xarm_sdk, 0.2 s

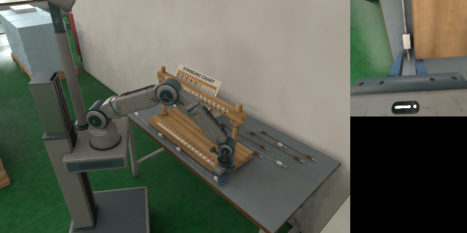R 626 -240 20, 0 0 -100, 85 53 0, 24. Base. Camera 285 -1073 977, 11 83 -55, 99 -13 0
arm.set_servo_cartesian([626.0, -240.3, 19.9, 179.9, 0.1, 122.2])
arm.set_gripper_position(189)
base.move(0.0, 0.0, 0.0)

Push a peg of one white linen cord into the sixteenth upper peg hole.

arm.set_servo_cartesian([626.6, -240.4, 15.3, 179.8, 0.2, 122.2])
